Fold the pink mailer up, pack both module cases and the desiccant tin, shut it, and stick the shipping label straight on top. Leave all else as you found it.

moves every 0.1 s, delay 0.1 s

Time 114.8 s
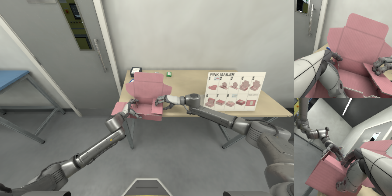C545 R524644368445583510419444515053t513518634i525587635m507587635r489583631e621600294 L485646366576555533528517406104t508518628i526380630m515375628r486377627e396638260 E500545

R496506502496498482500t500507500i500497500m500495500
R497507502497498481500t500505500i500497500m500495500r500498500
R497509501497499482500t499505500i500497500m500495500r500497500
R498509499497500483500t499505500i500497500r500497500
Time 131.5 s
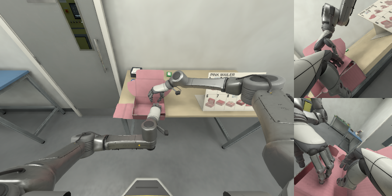C545 R520633374483598501402483508034t514525634i525575635m507576635r489577631e610564318 L518646352512588546478548415084t511498634i525397635m506399635r489400631e420629294 E500545

R535505498501500509500t500500499i500501500m500501500r500501500
R527510498501500512500t500497500i500504500m500503500r500503500 Li500506501
R519514499500500514500t500499500i500501500m500501500r500501500
R512519499500500516500t499496500i500504500m500504500r500504500
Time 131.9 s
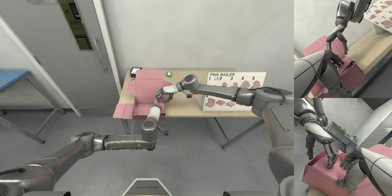C545 R529636374468595502405468508040t514523634i525579635m507579635r489579631e619575309 L518646352512588547478548415084t511498634i525397635m506399635r489400631e420629294 E500545

R507522498501500516500t500499500i500501500m500501500r500501500 Li500507501
R501525497501500512500t499496500i500504500m500504500r500504500
R496525497501500506500t499494500i500506500m500506500r500506500 Li500508501
R495517498t499494500i500506500m500506500r500506500
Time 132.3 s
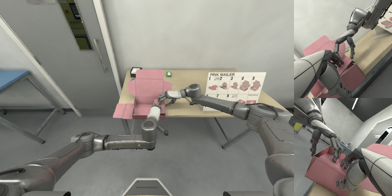C545 R530644374453588503412452507050t513518634i525584635m507586635r489584631e618590303 L517646352512588547478548415083t511498634i524399635m506400635r489400631e420629294 E500545

R497510498i500504500m500502500 Li501508501
Li501508501
hold
R498506498t500503500m500500501r500499500 Li502509501
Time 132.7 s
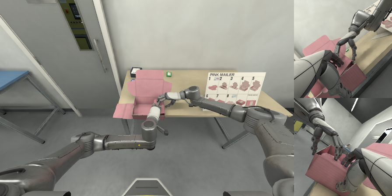C545 R530645374451587504413451507058t513515634i525588635m507590635r489587631e618591303 L517646352512588547479548415083t511498634i524399635m506400635r489400631e420629294 E500545

R496509496499500492500t500505499i500498500m500499500r500497500
R495513494498501486500t501508499i500495500m500498500 L499501499i501507501m500502500r500501500
R496513494499500487500t500506499r500499500 L500492491498501501500t500499500i501503501m500501500r500502500
Rt500504500 L501481482497502501500t500490500i500507500m500503500r500505500
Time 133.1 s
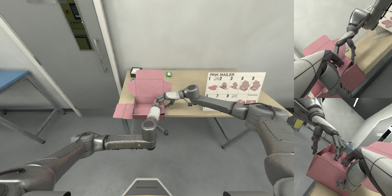C545 R529645373460592505409460508052t514523633i524590635m506592634r488587631e619586305 L518644350511588546478547415080t511497634i525402636m506401635r489401631e420629294 E500545

Rt499502500 L502478484496502501500t501480500i499510500m500505500r500505500
Rt499501500 L501483491495502502500t501476499i499513500m500508500r500505500
Rt499500500r500499500 L501488496494502502500t499504500i500499500m500501500r500501500e505493511
Rt499500500 L501490497494501502500t499509500i501498500m500501500r500503500
